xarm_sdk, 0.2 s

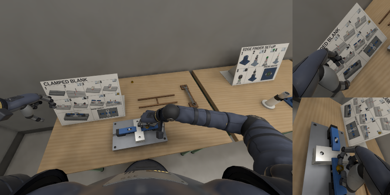R 355 -10 83, -4 -2 -100, 37 93 -3, 1, tips 8 35 106, 28 58 108, 6 44 72, -10 41 64, -22 40 58. L 351 430 273, 0 0 -100, -98 18 0, 49, tips 15 -15 124, 24 -78 125, 6 -79 125, -10 -40 66, -21 -39 60. Base. Camera 124 -1 680, 59 -1 -80, -1 -100 0
right.set_servo_cartesian([354.9, -10.1, 83.4, -178.3, -1.8, 158.4])
right.set_gripper_position(6)
right.move_thumb(7.9, 35.4, 106.2)
right.move_index(27.9, 57.7, 107.9)
right.move_middle(6.1, 44.4, 71.9)
right.move_ring(-9.7, 40.5, 64.4)
right.move_little(-21.6, 39.7, 57.9)
left.set_servo_cartesian([351.2, 429.6, 272.6, -179.9, -0.2, -100.1])
left.set_gripper_position(432)
left.move_thumb(14.9, -14.5, 124.4)
left.move_index(23.5, -78.2, 125.4)
left.move_middle(6.4, -78.6, 125.1)
left.move_ring(-9.7, -40.4, 66.1)
left.move_little(-21.4, -38.8, 59.5)
base.move(0.0, 0.0, 0.0)

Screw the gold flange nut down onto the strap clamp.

right.set_servo_cartesian([355.1, -10.2, 83.6, -178.3, -1.8, 158.4])
right.set_gripper_position(0)
right.move_thumb(13.0, 39.4, 105.2)
right.move_index(25.2, 52.9, 106.0)
right.move_middle(6.1, 44.4, 71.1)
right.move_ring(-9.7, 40.5, 63.9)
right.move_little(-21.4, 39.7, 58.0)
left.set_servo_cartesian([351.2, 429.4, 272.7, -179.9, -0.2, -100.3])
left.set_gripper_position(434)
left.move_thumb(15.0, -14.6, 124.4)
left.move_index(23.4, -78.1, 125.3)
left.move_middle(6.4, -78.4, 125.0)
left.move_ring(-9.7, -40.6, 65.6)
left.move_little(-21.2, -38.6, 59.7)
